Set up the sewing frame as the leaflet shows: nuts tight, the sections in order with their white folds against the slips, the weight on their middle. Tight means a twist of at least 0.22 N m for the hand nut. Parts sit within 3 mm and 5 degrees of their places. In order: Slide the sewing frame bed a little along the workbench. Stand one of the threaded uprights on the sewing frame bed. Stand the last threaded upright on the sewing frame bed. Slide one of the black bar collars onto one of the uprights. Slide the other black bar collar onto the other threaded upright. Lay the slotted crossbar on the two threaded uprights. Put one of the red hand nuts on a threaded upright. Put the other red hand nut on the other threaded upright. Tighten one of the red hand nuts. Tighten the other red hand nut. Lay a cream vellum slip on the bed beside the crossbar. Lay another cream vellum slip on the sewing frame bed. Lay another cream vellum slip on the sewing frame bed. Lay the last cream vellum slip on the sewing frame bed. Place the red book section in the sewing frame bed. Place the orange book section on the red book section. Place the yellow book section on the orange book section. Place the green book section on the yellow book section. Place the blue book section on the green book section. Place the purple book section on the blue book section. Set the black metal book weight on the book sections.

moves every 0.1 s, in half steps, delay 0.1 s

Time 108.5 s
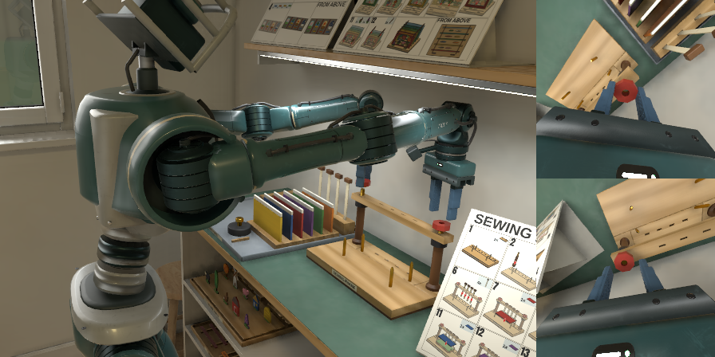C517 R598601514500600501463500593047e543547463 L565604576499600500551501586036e493566582

hold
R500506500500502500500
R501516498 L498502499497500500500
R501526498500504500500 L500504497
R501532498 L500506500
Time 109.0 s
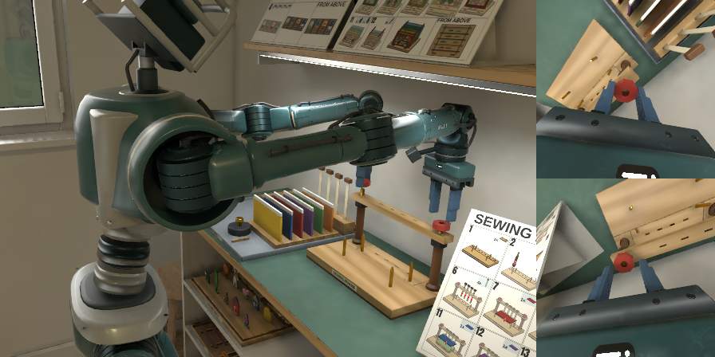C517 R598603514500600500464500593047e544548463 L565605575499600499551501586036e492566582

R500528500e500504497 L502510501
R500520500498500499500e500500497 L500514500
R499508502e500500497 L500516500
R498504499500500500460 L500514500
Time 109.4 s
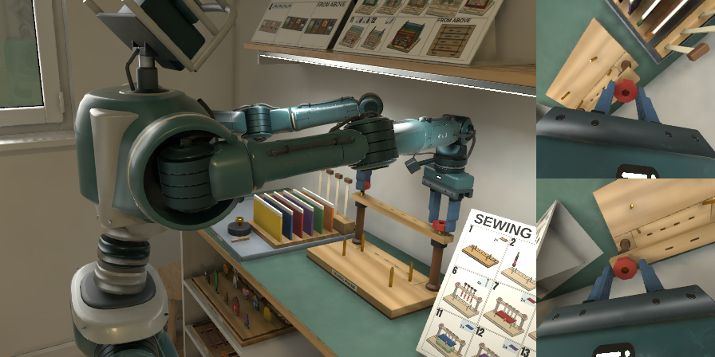C517 R598609514501600500465500594047e544550462 L565607575499600499551502586036e492566582

R501500498500500500460 L500512500
R502498501500500500460 L500506500
R499498502500500500462 L498504499
hold
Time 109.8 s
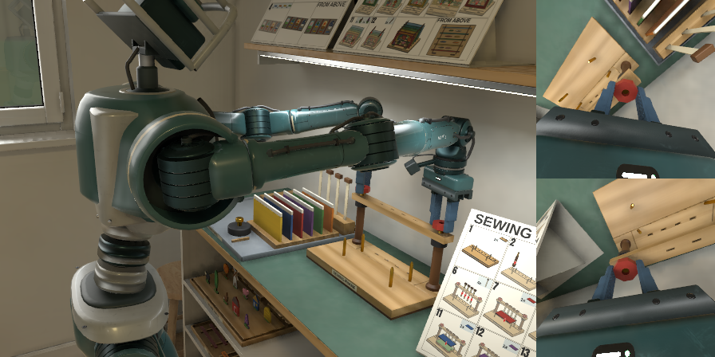C517 R598609514501600500465500594037e544550462 L565609575499600499551501586036e492568582

hold
hold
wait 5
R502498501500548500500 L500504500499548502500
R500500500501594498500 L501504498499598502500
